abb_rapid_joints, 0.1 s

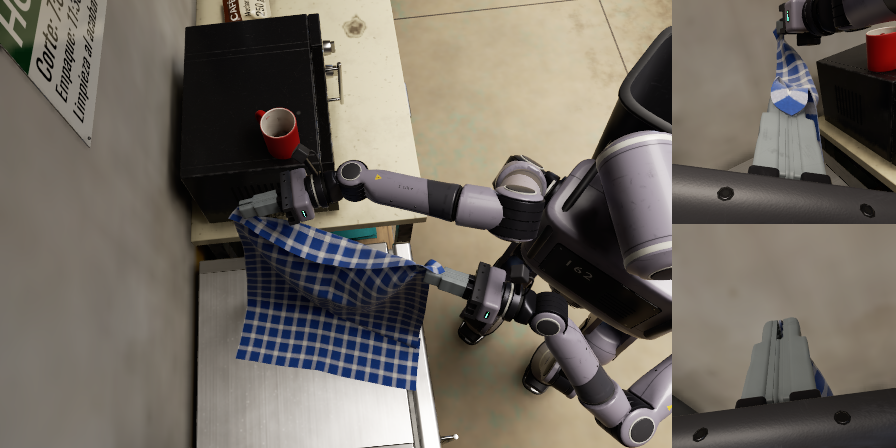R joints 140 -14 111 98 133 31 -80, 511 -597 1315, 77 -63 -13, -64 -72 -27, 3. L joints 80 -13 -53 92 -141 44 6, 393 -254 1295, 33 -94 2, -86 -31 -40, 2. Torso joints 374. Camera 716 -136 2242, -28 -30 -91, -64 76 -6
T_ROB_R: MoveAbsJ [140.1,-13.5,111.0,97.8,133.0,31.0,-79.7], vmax, fine, tool0;
T_ROB_R: g_MoveTo 2.6;
T_ROB_L: MoveAbsJ [79.6,-12.5,-53.4,92.1,-140.7,44.5,6.2], vmax, fine, tool0;
T_ROB_L: g_MoveTo 1.9;
Set_torso [374.3];

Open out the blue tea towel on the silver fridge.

T_ROB_R: MoveAbsJ [142.1,-13.2,110.4,102.1,128.1,30.6,-79.5], vmax, fine, tool0;
T_ROB_R: g_MoveTo 5.2;
T_ROB_L: MoveAbsJ [78.1,-13.0,-56.6,95.2,-139.8,44.5,14.8], vmax, fine, tool0;
T_ROB_L: g_MoveTo 0.0;
